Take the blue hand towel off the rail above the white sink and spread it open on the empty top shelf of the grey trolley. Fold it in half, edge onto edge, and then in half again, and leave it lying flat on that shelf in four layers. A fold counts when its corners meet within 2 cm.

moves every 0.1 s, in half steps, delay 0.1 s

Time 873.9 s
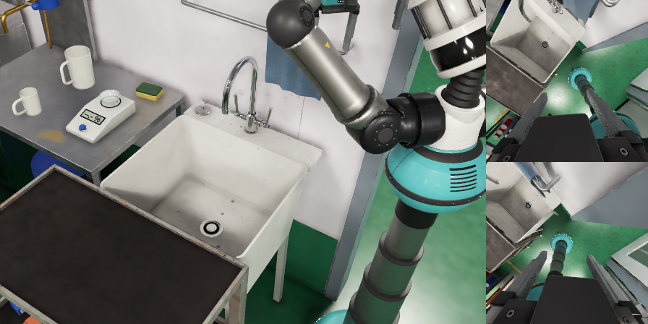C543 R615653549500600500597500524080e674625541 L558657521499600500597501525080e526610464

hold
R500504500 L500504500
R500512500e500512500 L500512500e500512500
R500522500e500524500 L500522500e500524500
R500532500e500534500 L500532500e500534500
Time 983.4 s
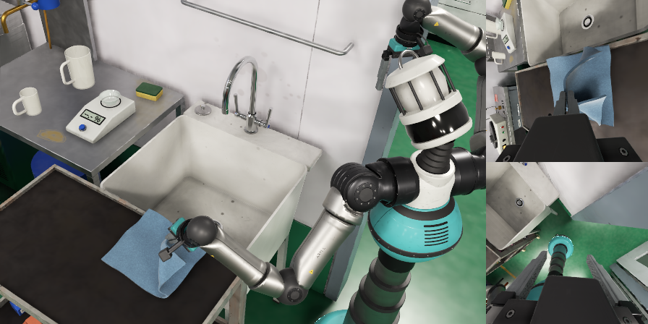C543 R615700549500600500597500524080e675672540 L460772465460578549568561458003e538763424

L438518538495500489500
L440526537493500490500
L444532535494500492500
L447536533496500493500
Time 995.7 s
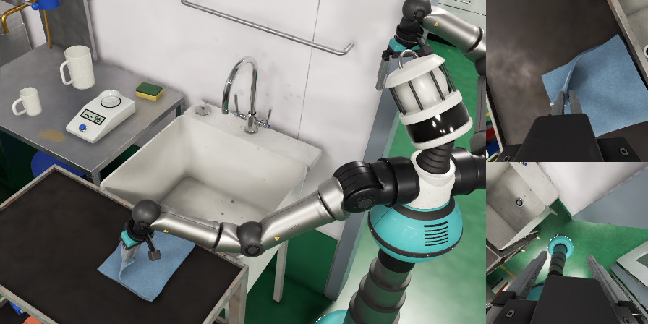C543 R616700549500600500597500524080e674672541 L431789460468594511574517564009e515750449

L479500499480526505500
L479504499480526505500
L477508498479526508500
L475512499479524511500
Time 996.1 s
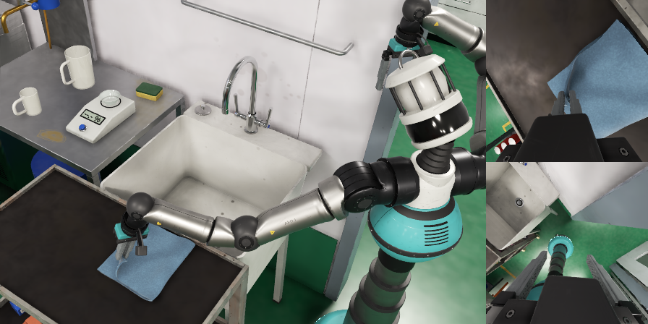C543 R616700549500600500597500524080e674672541 L427789460467594503585528544009e512745449

L475514499479524511500
L478514500482522509500
L482512500487518509500
L487508500490514507500
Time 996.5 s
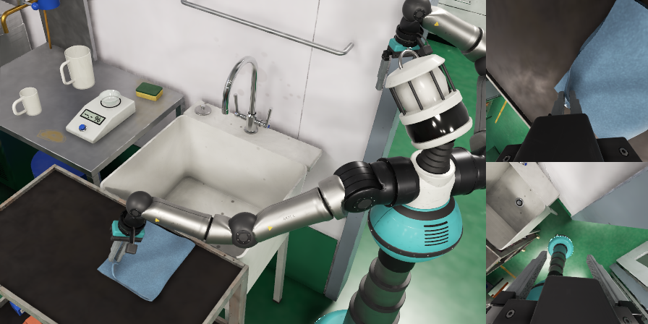C543 R616700549500600500597500524080e674672541 L422792460461592495589539522009e511743450

L491506500493510504500
L496502500496504502500
hold
hold
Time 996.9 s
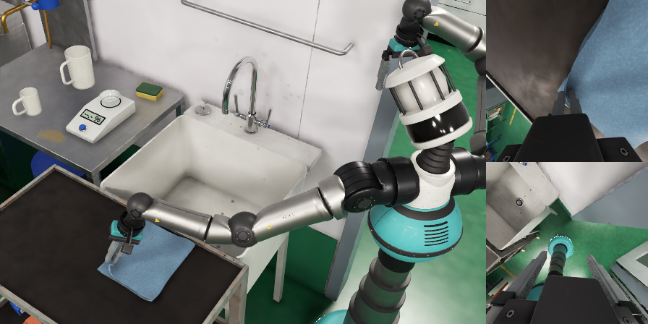C543 R616700549500600500597500524080e674672541 L419793460457590493589544513009e511743450

L500500500500500500504
hold
L498500501500500500515
L497496499500500500505
L497492499500500500516
L498484501
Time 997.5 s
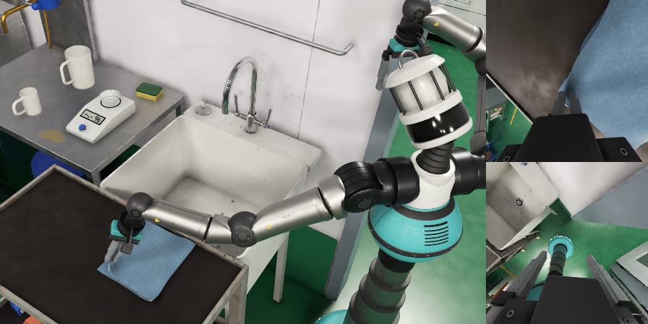C543 R616700549500600500597500524080e674672541 L419793460457590493589544513009e511743450

L500474504502498499512
L506468508504496498500
L515468513505492497500
L525476519510486497500
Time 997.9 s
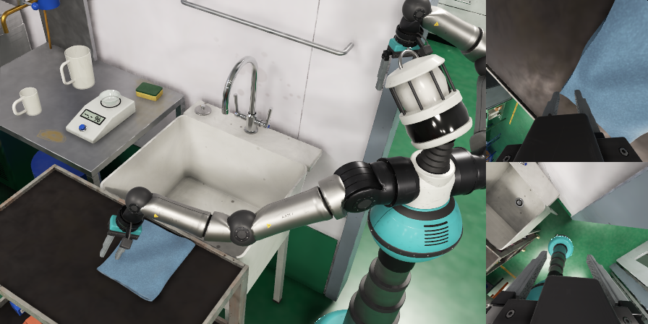C543 R616700549500600500597500524080e674672541 L419787461457590494589543515030e511741450

L531486522513480496503
L538496526517476494500
L542504530519474493500
L542508530519472493500
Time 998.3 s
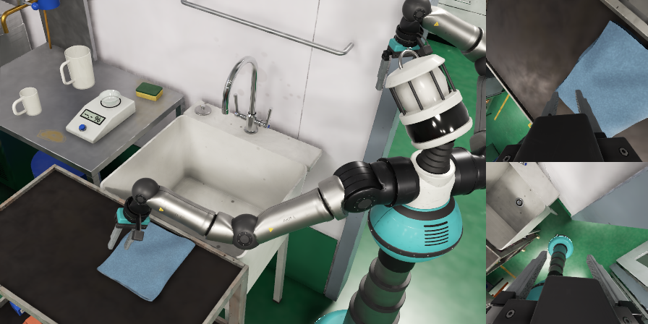C543 R616700549500600500597500524080e674672541 L426784465461592497587538532033e513746450

L542508530521472492500
L542506530521472492500e519530524
L542506530521472492505
L541506533521472492500
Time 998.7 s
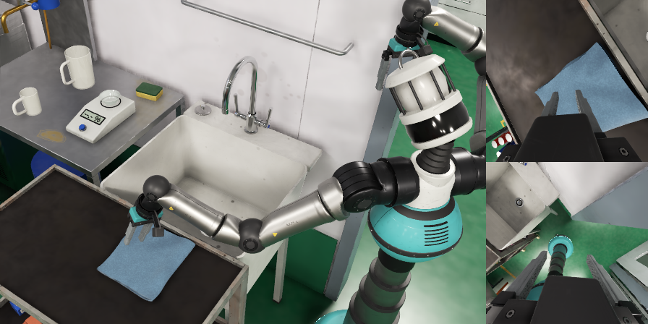C543 R616700548500600500597500524080e674672541 L436785472465594503579527555033e517753454

L542506530519472493500
L542506530519472493497
L540506531521474492500
L534506528519476493500
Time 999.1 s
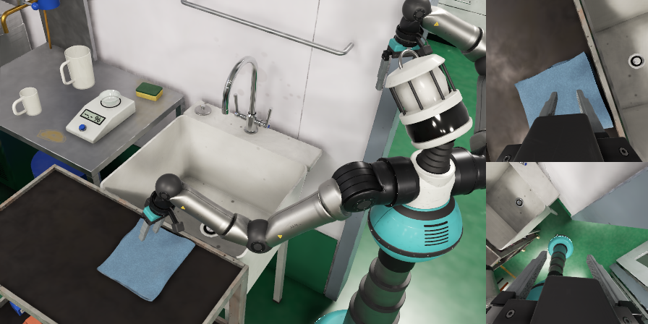C543 R616700549500600500597500524080e675672541 L445786479469594511566513574035e523760459

L530506523514478493500
L521504516509486496500
L514502511505492497500
L507500505504496498500
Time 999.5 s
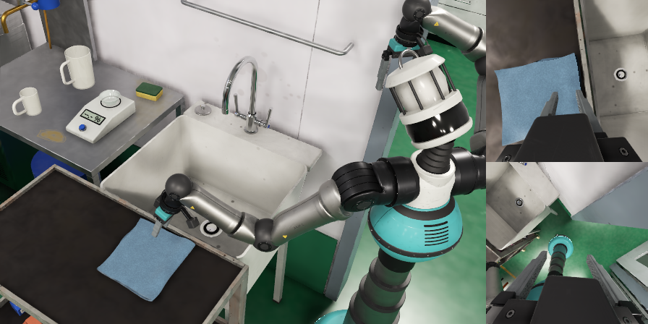C543 R616700549500600500597500524080e675672541 L451788484471594517554502584035e527764463

L501500502502498499500
hold
hold
hold
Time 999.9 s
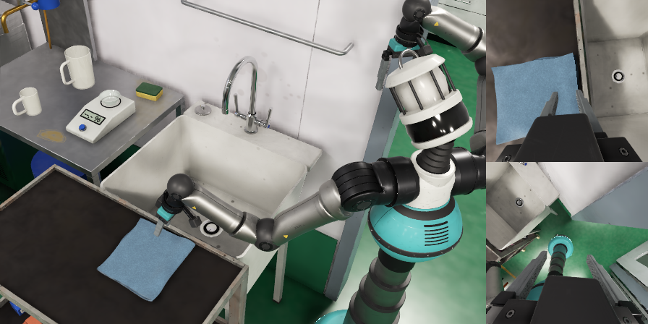C543 R616700549500600500597500524080e675672541 L452788485471594518552500585035e528764464

hold
L500504500499500498504
L500510500497500495503
L498516501496500491500
L497522504492500488500
L497530504490500485500
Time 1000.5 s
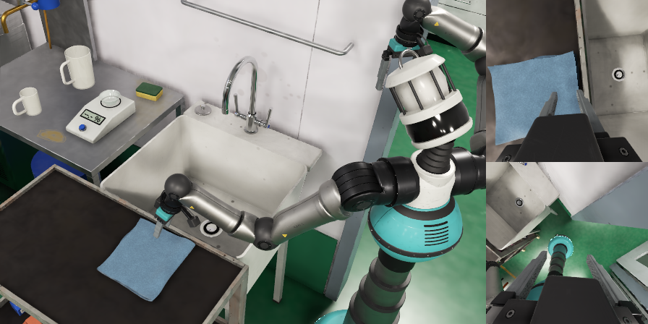C543 R616700549500600500597500524080e675672541 L452790485475595516552500585038e526763464

L497532504489500483503
L497530504490500485500
L496524502494500487500
L498516501496500491500
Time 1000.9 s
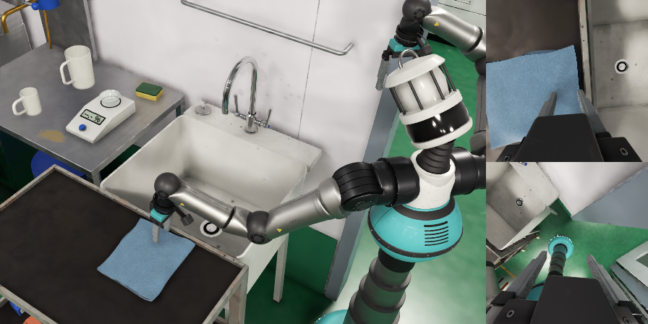C543 R615700549500600500597500524080e675672541 L451796486486599508552500585041e522758466

L500510500497500495490
L499508498498500496490
L496506496499500498490
L496506496500500500492
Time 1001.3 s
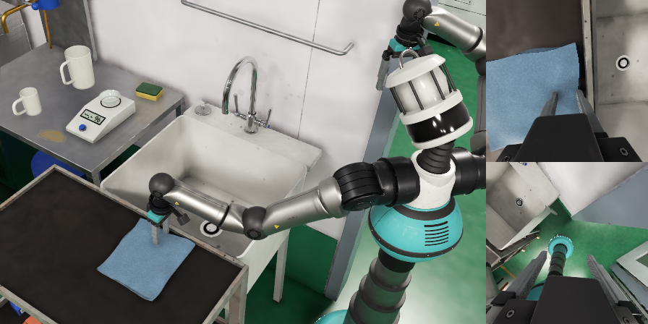C543 R616700549500600500597500524080e675672541 L451798485491599506552500586032e520756467

L496506493500500500490
L496506493500500500490
L496506493500500500490
L496506493500500500492
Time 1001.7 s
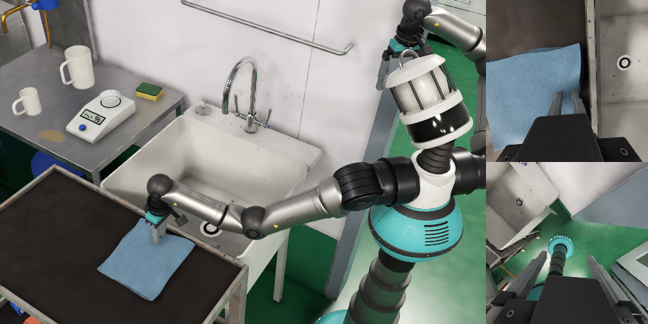C543 R616700549500600500597500524080e675672541 L450798484491599505552500586016e519755466

L496506491500500500493
L496506491
L496506491
L497506495
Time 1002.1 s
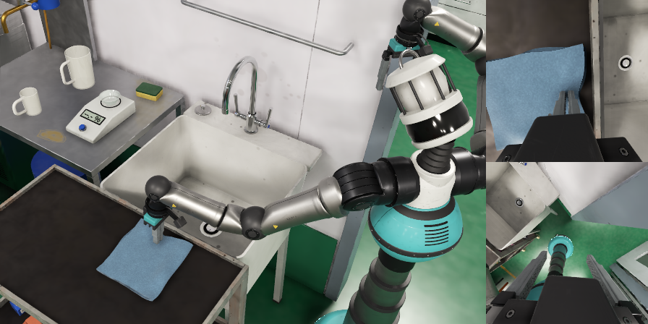C543 R616700549500600500597500524080e675672541 L449798483491599506552500586004e518754465

hold
hold
L500502500
L500496500501502502500
L503486501502502504495
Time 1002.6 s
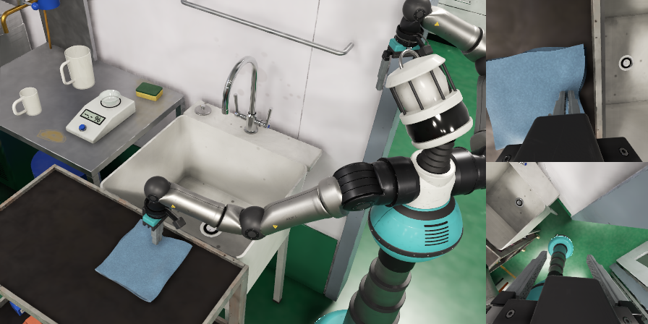C543 R616700549500600500597500524080e675672541 L449798482491599506552500586004e518754465

L504478503502500504500
L505470506503500505500
L506464508504500507500
L506466508505500506500
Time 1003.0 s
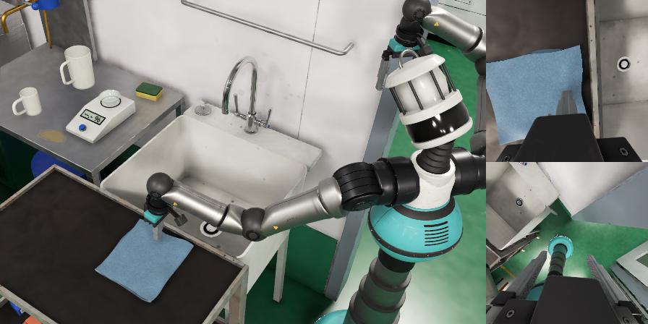C543 R616700549500600500597500524080e675672541 L449794483488599507552500585000e519755465

L505470506505500506500
L505480506503500505500
L504488504502500504500
L501494502
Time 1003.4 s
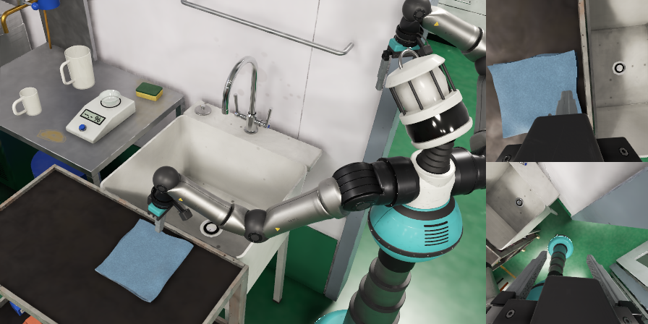C543 R616700549500600500597500524080e675672541 L451787484483598510552500585000e521757465

hold
L500498500
hold
hold
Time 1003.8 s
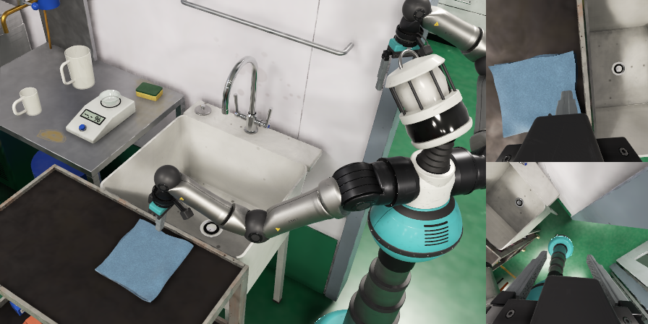C543 R615700549500600500597500524080e675672541 L451786485483598511552500585000e521757465

L502502499497504499500
L504502498495508498514
L507502496492514497507
L512502496487520497510
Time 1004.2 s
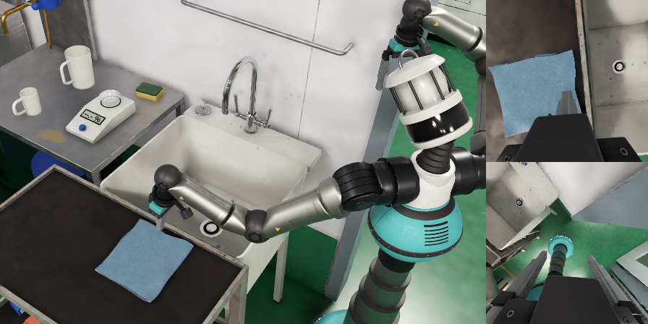C543 R616700549500600500597500524080e675672541 L451787484483598509555501584000e520757465

L513504496485526496500
L515504495482530496506
L517504494482532496500
L516504492482532496504e495496476
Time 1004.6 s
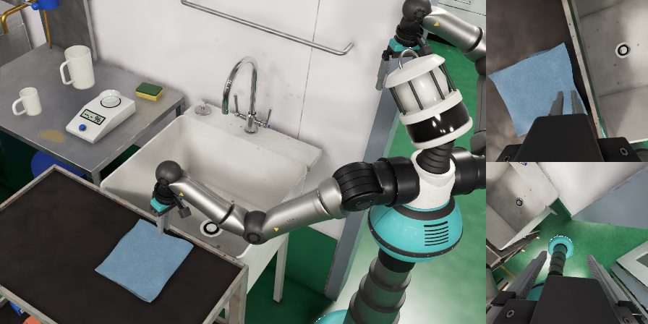C543 R616700549500600500597500524080e675672541 L454787483487599501570508571014e520756463

L514504493482532496500e488488462
L515504495482532496505e486482458
L515502495482530496500e487480464
L515502495482530496504e487480470
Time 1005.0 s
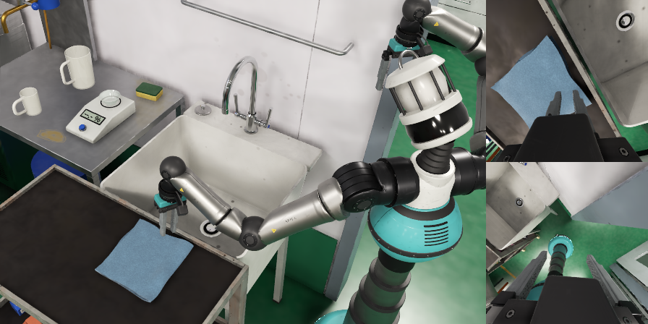C543 R616700549500600500597500524080e674672541 L458788482489599489585515550023e518754456

L514504493482532496500e490482476
L514504493482532496505e492484479
L514502493482530496500e490482480
L515502495481530494505e490482485
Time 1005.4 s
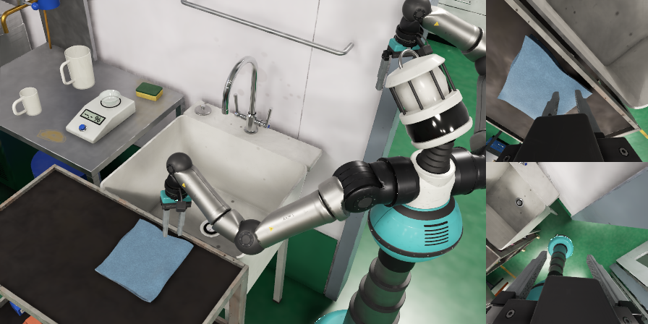C543 R615700548500600500597500524080e675672541 L461789481488597478595518526032e515750450

L513502496481532494500e491482487
L513502494482532496504e489478483
L513502494482530496500e486468480
L513502494482530496505e484460481
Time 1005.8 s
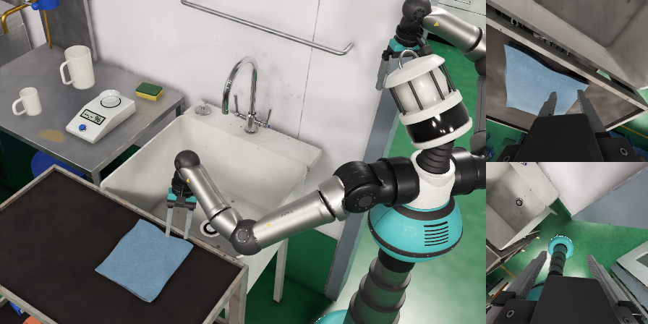C543 R616700549500600500597500524080e674672541 L464789479485593467599516500041e513746446

L513502494482532496500e483456484
L513502496481532494504e483454488
L512500496481530494500e483452493
L512500496484530495504e483450497
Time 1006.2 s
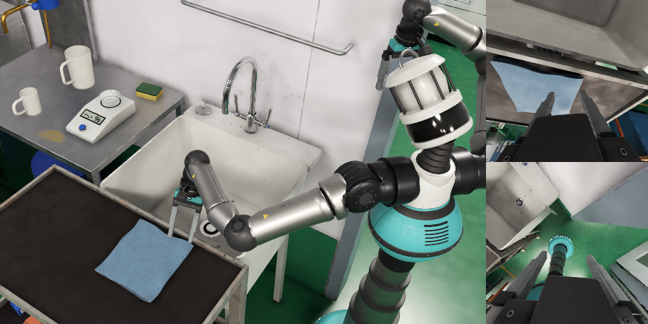C543 R616700548500600500597500524080e675672541 L467790478479588458596511474050e510736443

L512506496484528495500e487454500
L510510497487524496500e489466505
L506516499489518496500e496486504
L504522498492514497500
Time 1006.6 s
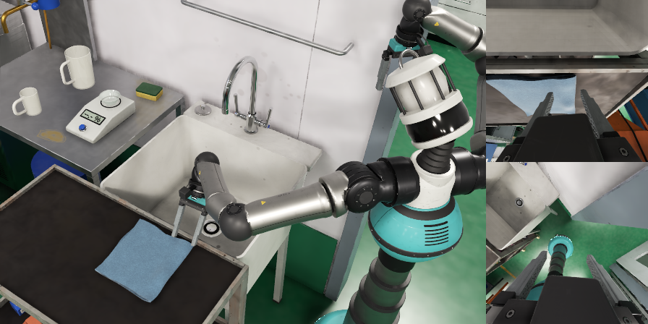C543 R616700549500600500597500524080e675672541 L469791477473583452589503454054e506727443

L502526499
L502528499500502500505
L500522500
L499514503500500500488
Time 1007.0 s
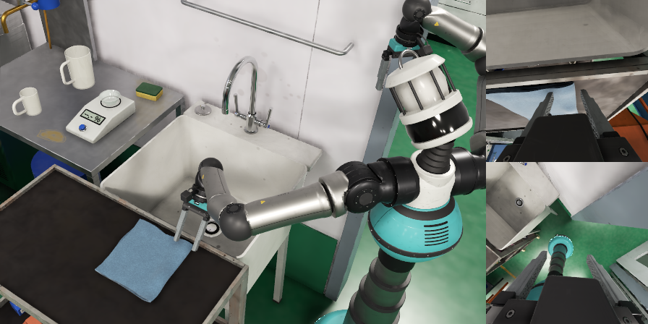C543 R616700549500600500597500524080e674672541 L470796477470582451585500448056e507729444

L496506504
L493504504500500500475
L493504504
L491504504499500498490
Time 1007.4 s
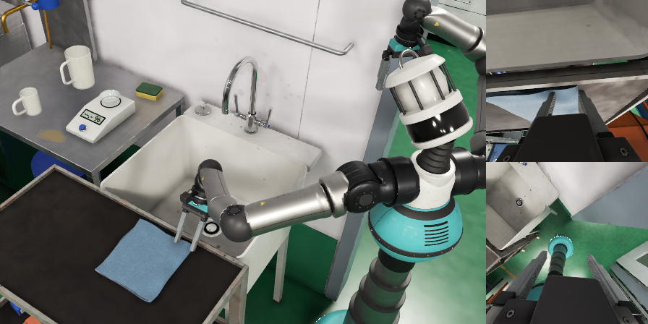C543 R616700549500600500597500524080e674672541 L469798478470582451586501448041e507731445

L491504504499500498490
L492504506502500499490
L491504504502500499490
L489504505500500500490
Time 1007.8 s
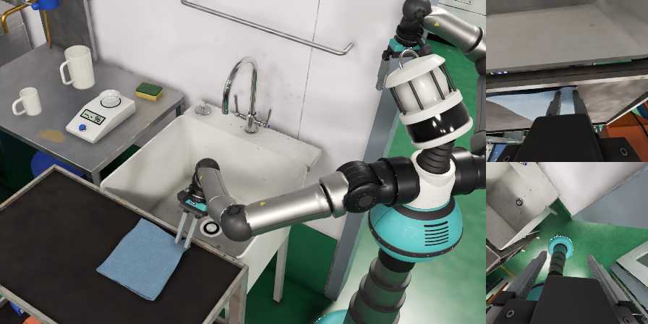C543 R616700549500600500597500524080e675672541 L467798479470582451586500448021e507732447

L489504505499500498492
L491504504499500498494
hold
L498504501
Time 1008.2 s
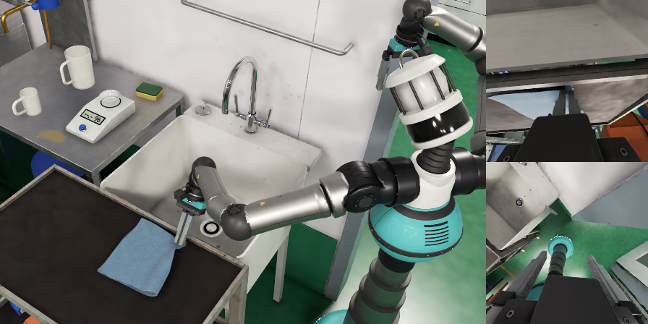C543 R616700549500600500597500524080e675672541 L465798480470582450586500448005e508734449

hold
L500504500502500499490
hold
hold
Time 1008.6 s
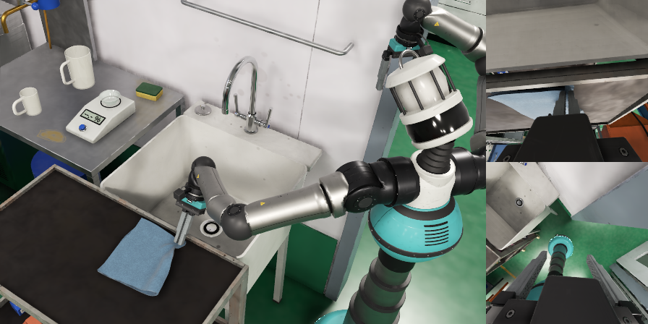C543 R616700549500600500597500524080e675672541 L465798480470582451586500448004e508734449

hold
L502500499
L504492498
L505482497500500500500
L507472496
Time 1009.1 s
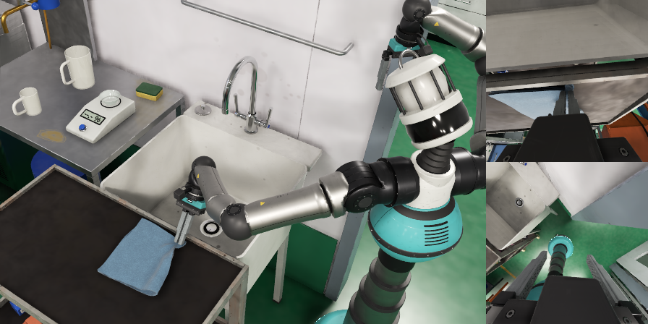C543 R616700549500600500597500524080e675672541 L465797480470582451586500448004e507733448

L510462497502500504500e488450486
L511458499504500507500e483416488
L511462499505502511500e482374504
L517472503506500508500e490360525
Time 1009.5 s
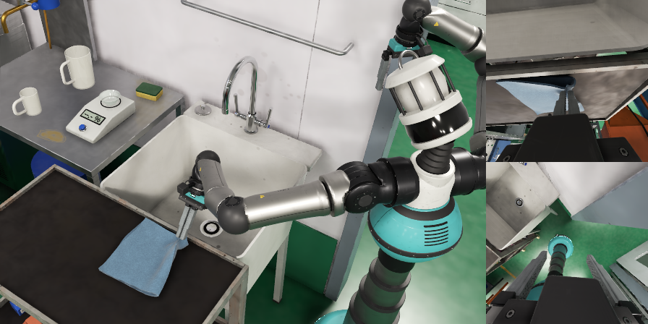C543 R616700549500600500597500524080e674672540 L467789480467582452585504448004e505722446

L521476505508498507500e500398522
L525480510509500509500
L528478511514500515500
L534486510519500520500
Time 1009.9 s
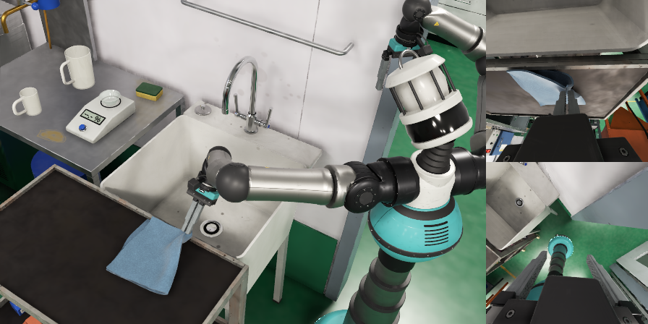C543 R615700549500600500597500524080e675671540 L471784481461582457584513448004e504699450

L538500513523502520500
L534514510524504517500
L528526506523504515500
L521530503523504515500
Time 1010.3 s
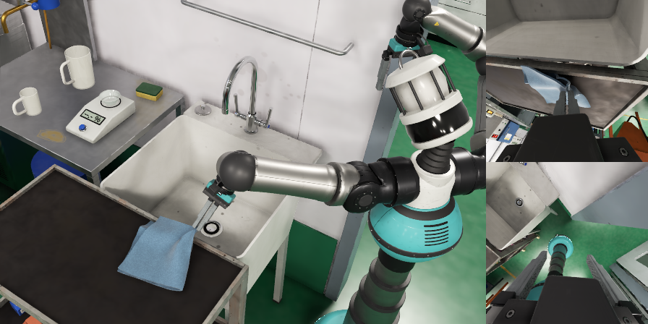C543 R616700549500600500597500524080e675671540 L479783483449581471580533450004e506691449

L515532499520504513500
L510526497516504510500
L505518497510502506500
L504510498506502504500
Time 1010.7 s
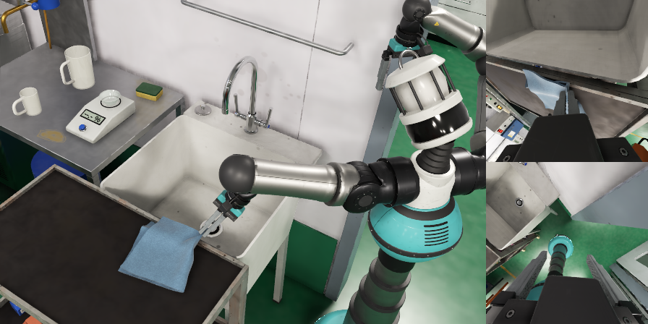C543 R616700549500600500597500524080e675671540 L483790483441579485575547454003e506693448

hold
hold
hold
hold
hold
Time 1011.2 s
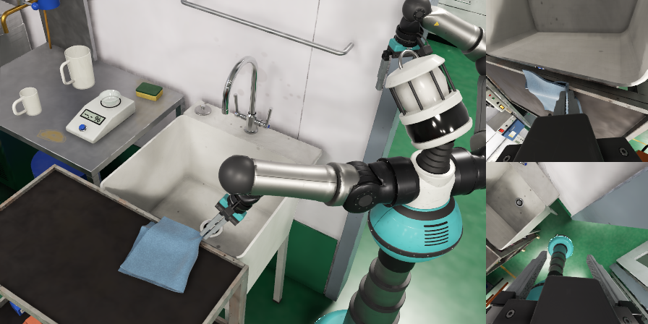C543 R616700549500600500597500524080e675671540 L483791482440579488574550455003e506693448

hold
L498500501
hold
L500500500
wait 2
L496500502
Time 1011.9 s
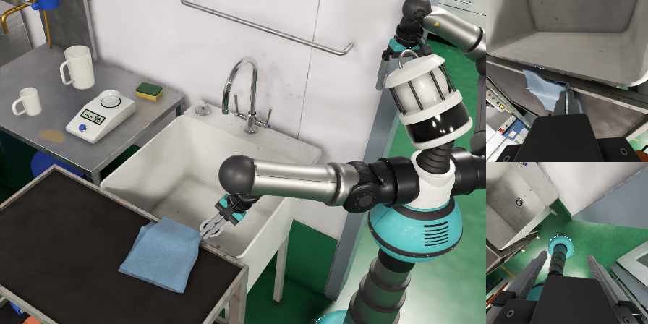C543 R616700549500600500597500524080e675671540 L483791482440579488574550455003e506693448

L491500504499500498500
L487502509496500496500
L483502511495500494500
L480502510496500491500
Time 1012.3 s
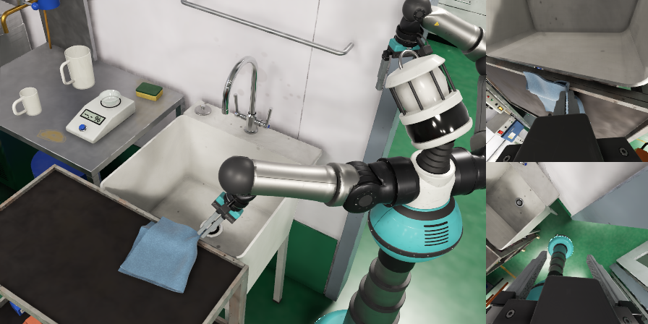C543 R616700549500600500597500524080e675671540 L481791484442580486575547454003e506694448

L481500512496500491500
L487500509496500493500
L492502506
L496500502499500498500
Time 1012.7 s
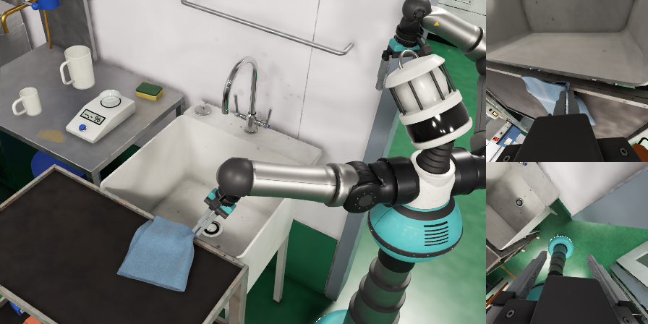C543 R616700549500600500597500524080e675671540 L477791486446583483578541453003e505695448

L500500500
hold
hold
L500500500500500500514
L504498498500500500511
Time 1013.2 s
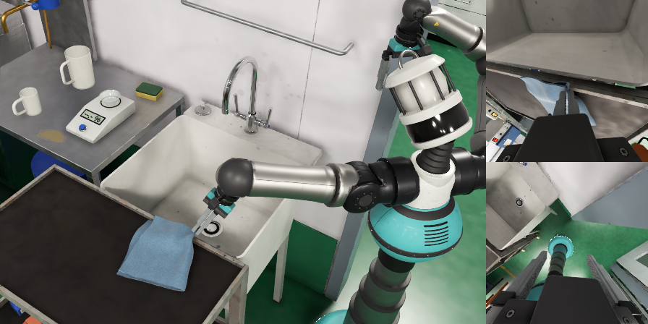C543 R616700549500600500597500524080e675671540 L477792486447583483578541453003e505695448

L506496499
L509494500501500502510
L511486504
L512476510500500504511
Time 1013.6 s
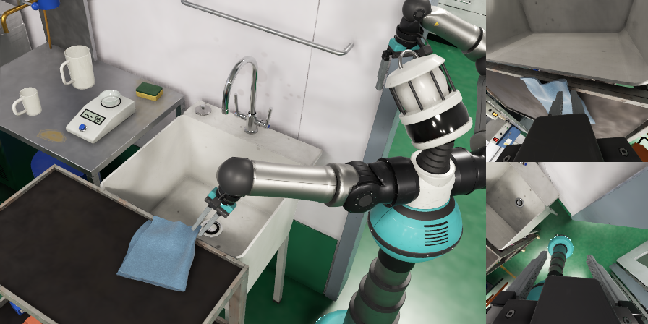C543 R616700549500600500597500524080e675671540 L478791486446583483578541453020e505694448

L513466516504498509500
L512464519508496512500
L509470518512492514500
L504482518515490517500
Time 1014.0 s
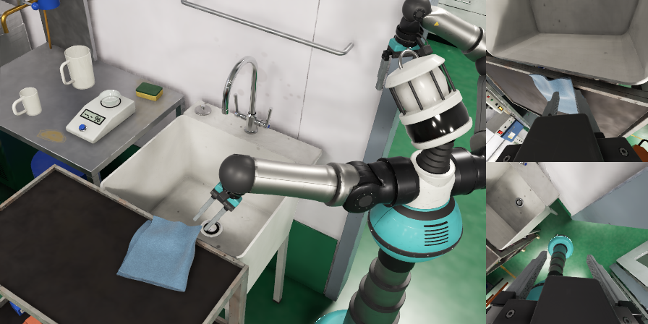C543 R616700549500600500597500524080e675671540 L481784489442580485576547455031e506692448

L501494515518488518500
L499502512521484521505
L497506508522484522500
L497508508522484522497
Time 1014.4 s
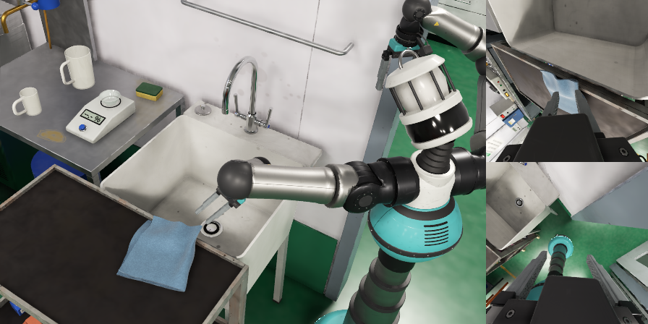C543 R616700549500600500597500524080e675671540 L482782492432573490572563470035e505698447

L497508508522484522500
L496508509525484523500
L496506509525484523500
L496506506522484522500
